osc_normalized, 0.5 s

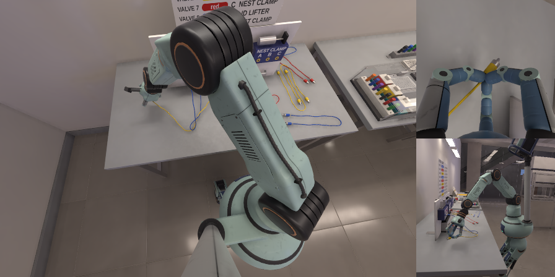R 539 436 70, 38 44 -82, 87 -47 15, 2, tips 0 -9 132, 7 4 128, -7 6 132. Base. Head -9 68. Camera 28 201 661, 37 -6 -93, -16 -99 0

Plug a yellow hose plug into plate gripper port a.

[-0.157, -0.457, 0.319, 0.097, -0.164, -0.542, 1.00, 0.000, 0.022, -0.012, -0.019, -0.011, -0.014, 0.021, -0.008, -0.016, 0.000, 0.000, 0.000, 0.000, 0.000]
